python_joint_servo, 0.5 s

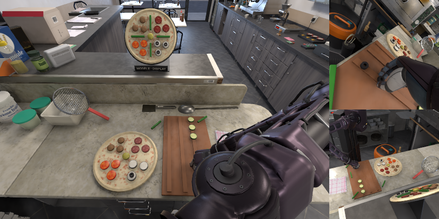R joints 62 111 -130 122 1 9 40, 161 -347 31, 0 0 -100, 76 65 0, 12, tips 12 26 105, 21 50 106, 6 51 106, -8 34 55, -18 33 49. Torso joints 855. Base. Head -48 44. Camera 104 -64 630, 48 -53 -70, -75 -67 0
arm.servo_j([1.082, 1.935, -2.269, 2.122, 0.015, 0.151, 0.699])
arm.gripper.move(0.012)
arm.move_thumb(0.012, 0.026, 0.105)
arm.move_index(0.021, 0.050, 0.106)
arm.move_middle(0.006, 0.051, 0.106)
arm.move_ring(-0.008, 0.034, 0.055)
arm.move_little(-0.018, 0.033, 0.049)
torso.move(0.855)
base.move(0.000, 0.000, 0.000)
head.move(-0.843, 0.775)

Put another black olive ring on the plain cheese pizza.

arm.servo_j([0.882, 1.976, -2.048, 2.210, -0.001, 0.138, 0.765])
arm.gripper.move(0.000)
arm.move_thumb(0.014, 0.040, 0.100)
arm.move_index(0.019, 0.044, 0.103)
arm.move_middle(0.005, 0.044, 0.102)
arm.move_ring(-0.008, 0.033, 0.051)
arm.move_little(-0.018, 0.033, 0.046)
